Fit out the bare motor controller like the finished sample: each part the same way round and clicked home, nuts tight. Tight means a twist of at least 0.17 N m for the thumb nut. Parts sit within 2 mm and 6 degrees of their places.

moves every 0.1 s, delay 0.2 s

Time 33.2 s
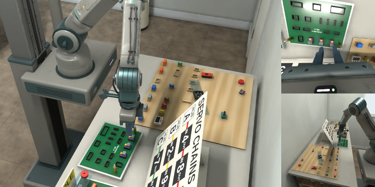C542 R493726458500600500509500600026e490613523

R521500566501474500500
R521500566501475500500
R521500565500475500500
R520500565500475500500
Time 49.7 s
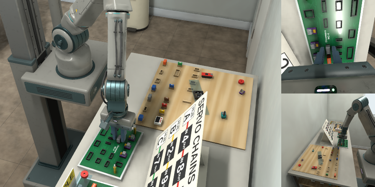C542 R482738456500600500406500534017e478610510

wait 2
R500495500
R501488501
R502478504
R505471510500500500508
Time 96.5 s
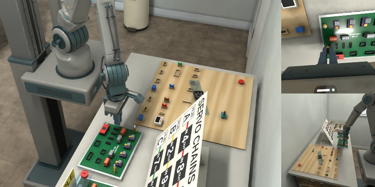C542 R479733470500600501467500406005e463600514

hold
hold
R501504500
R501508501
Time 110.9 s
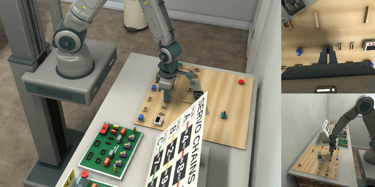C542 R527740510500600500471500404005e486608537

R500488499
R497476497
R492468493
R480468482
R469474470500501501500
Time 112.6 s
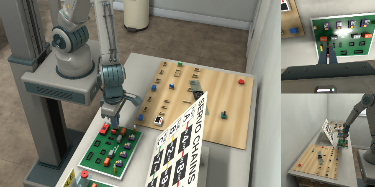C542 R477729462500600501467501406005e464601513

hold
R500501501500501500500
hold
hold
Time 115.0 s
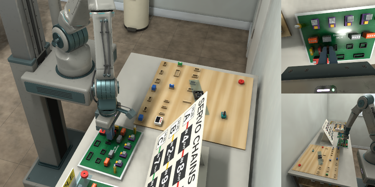C542 R474739459500600500466500406006e466606505

R500496500501500500510
R500495500500500500507
R500495501
hold
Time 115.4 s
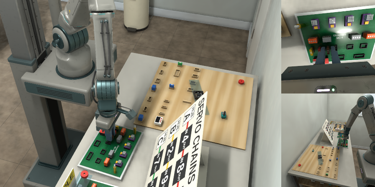C542 R474738459500600501466501406016e466606505

hold
hold
R500494500
R501489500
R503484503
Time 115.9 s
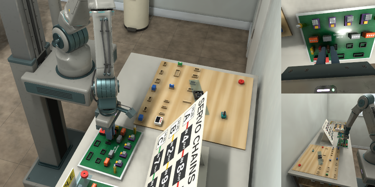C542 R474738459500600500466500406012e466605506

R506484508500500500508
R517489520
R527495533501499500500
R536499544e511495528
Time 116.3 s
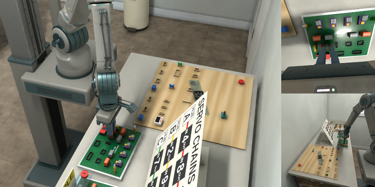C542 R475733460500600500466500406012e464602511

R540500549500499500500e512496530
R543500552500499500500
R543500551
R542500551501499500500
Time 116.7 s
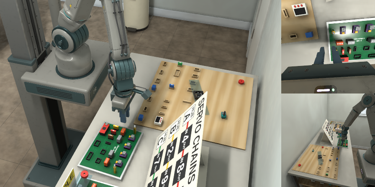C542 R489731477500600500467500406020e467600522

R543500552500498500500
R543500552
R543500552
R542500552501499500500
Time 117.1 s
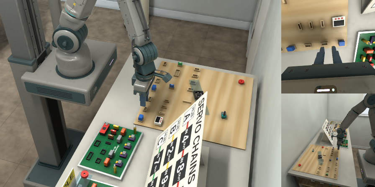C542 R506731498500600500469500405020e471599533

R541500551
R537502546501499499500
R532504538500499499500e514510522
R521505525
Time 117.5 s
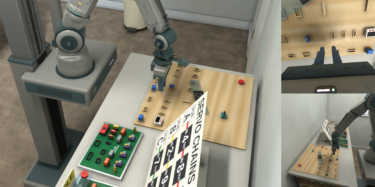C542 R523731519499600500470500405020e477602544

R512503514
R504501504
hold
hold
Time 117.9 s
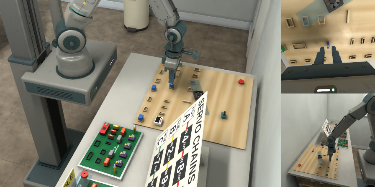C542 R533732531500600500471500404020e482605551

R500504499
R499508498
R499513498
R499515499
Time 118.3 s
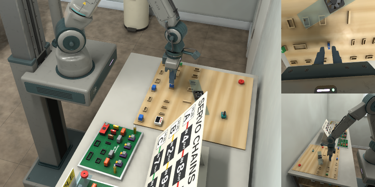C542 R533733531500600500471500404020e482605551

R500514499
R500511500
R500506500
hold
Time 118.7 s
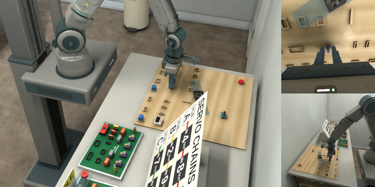C542 R533739531500600500471500404020e486608550

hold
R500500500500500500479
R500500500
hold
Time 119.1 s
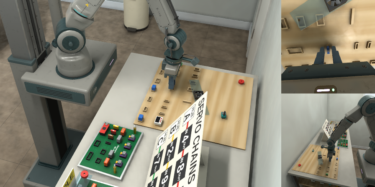C542 R533740531500600500471500404020e487609550

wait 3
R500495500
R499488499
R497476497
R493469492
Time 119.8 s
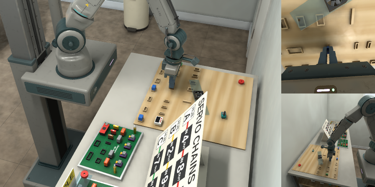C542 R533740531500600500471500404005e487608550

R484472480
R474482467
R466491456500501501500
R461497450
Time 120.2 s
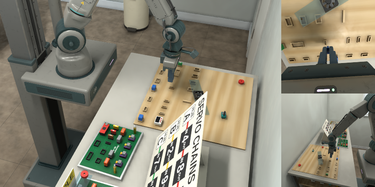C542 R531730528500600500471500404006e478602549

R459500448
R459500447500501500500
R459500448500502500500
R459500448e494499479
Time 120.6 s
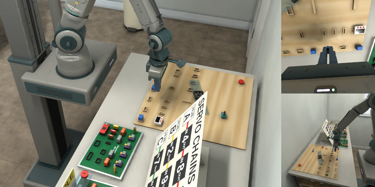C542 R517727510500600500470500405005e471599539

R459500448
R459500448499501501500
R459500448
R459500448
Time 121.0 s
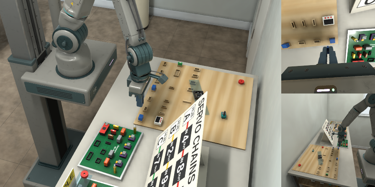C542 R498726486500600501469501405005e467598529

R460503450500501500500
R462508453
R470515463
R480519474499501501500
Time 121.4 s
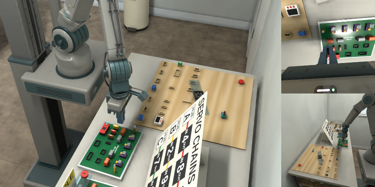C542 R483727467500600500468500405005e465600517

R490516487
R496509495
R499503499
R500501500
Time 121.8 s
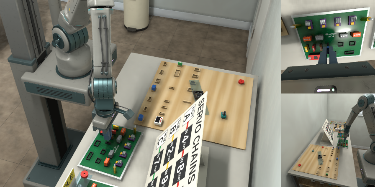C542 R472734453499600501466500406005e466605506

hold
hold
R501500501
R501501502500500499500
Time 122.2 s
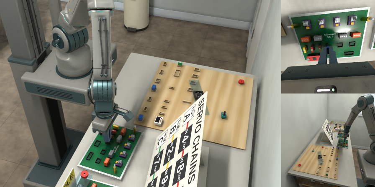C542 R472734452499600500466500406005e466606505

R501504502
R500507501
R500507501
R500504501
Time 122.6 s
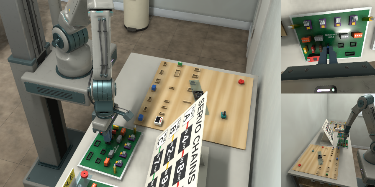C542 R472735453500600500466500406005e466606505

R500502501
R501502501
R501502500
R501502499
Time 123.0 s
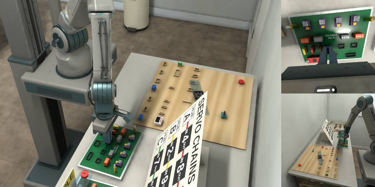C542 R472737453500600500466500406005e467606504

R499502499
R498503499
R499505500500500500500
R500508500
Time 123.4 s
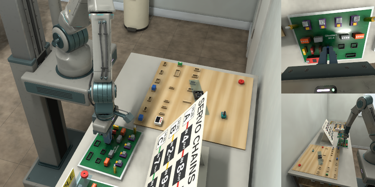C542 R472737453500600500466500406005e467607503

R501511501
R501512501
R500510501
hold
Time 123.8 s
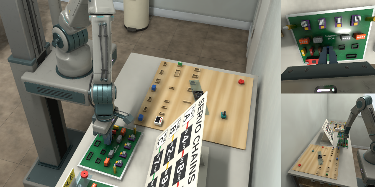C542 R472739453500600500466500406006e467607502

hold
hold
R500503501
R500499501501500501510
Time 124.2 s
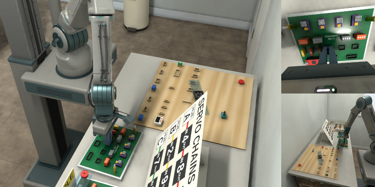C542 R472739453501600500466500406005e467608502

R500498501501500500507
R500498500
R500499499500500500500
hold
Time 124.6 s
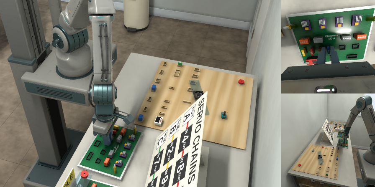C542 R472739453500600501466501406012e467607502

hold
hold
R500495500
R500488501
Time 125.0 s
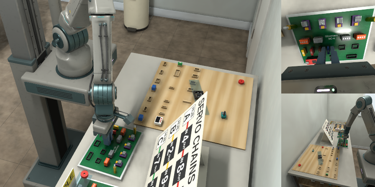C542 R472739453500600501466501406012e467607502

R502477503
R506469506
R515471515500499500500
R523479525500498500520e498488531
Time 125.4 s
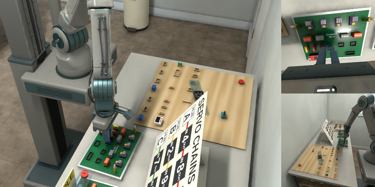C542 R472734453500600501466501406012e466605506

R531489534
R536497538500498500500
R537503539
R536508539501498500500
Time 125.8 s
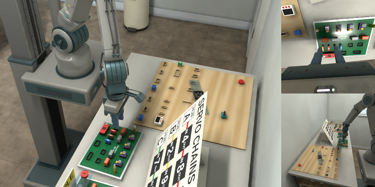C542 R483724465500600500468500405032e464600518

R533514536
R528518531500499500500
R519516520500499500500
R510510510
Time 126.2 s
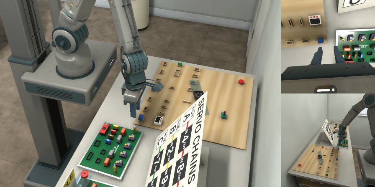C542 R497728480500600500470500405032e468600525

R503504503
R501501501
hold
hold
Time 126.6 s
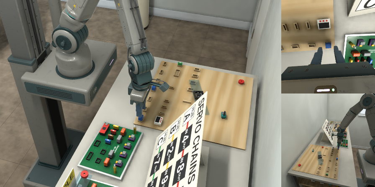C542 R501732484500600500471500404032e473601526

R500504499
R499509499
R499514499
R499516500
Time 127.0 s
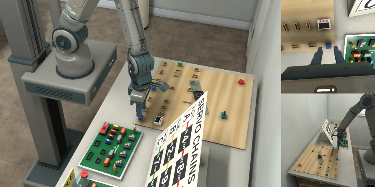C542 R501733484500600501471500404032e473602526

R500515500
R500511500
R500506500
hold
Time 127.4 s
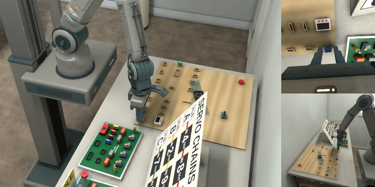C542 R501739484500600501471500404032e477605522

hold
R500500500500500500467
hold
hold
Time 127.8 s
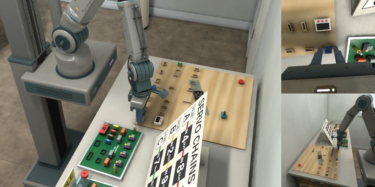C542 R501740484500600501471500404032e478605521

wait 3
R499495500
R499488500
R498476498
R495467493
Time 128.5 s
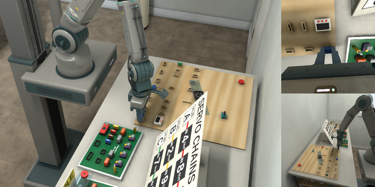C542 R501740484500600501471500404018e477605522

R487463483500501500500
R479467473
R472479465
R469491461500501501500
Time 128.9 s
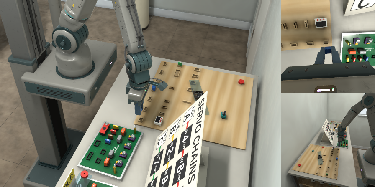C542 R498728481500600500471500404018e469600526

R467500458500502501500e501505481
R467505458500502500500e504508476
R467513458499502500500
R467520459
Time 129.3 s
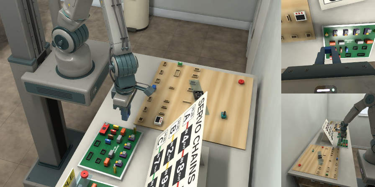C542 R488722468500600501470501405018e464599521

R470525463
R475525469500501500500
R484518480
R491510490
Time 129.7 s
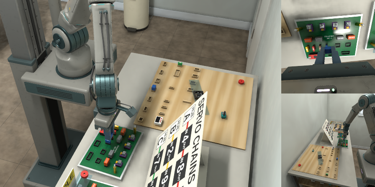C542 R474728450500600501468500405018e466605507

R497503497
hold
hold
R500504500
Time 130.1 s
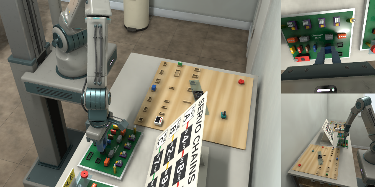C542 R468735443500600501467501406018e466609499

R500507501
R500507501
R500504502
R501503501
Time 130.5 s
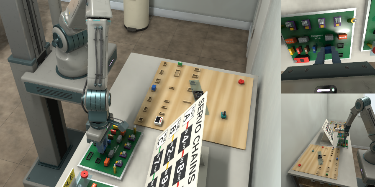C542 R468737443500600501467500406018e467609499

hold
R501502500
R501502499
R500502499
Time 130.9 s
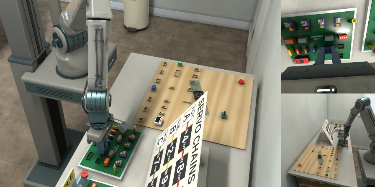C542 R469737443500600500467500406018e467610498

R499503499
R499506500
R500509500
R500511500
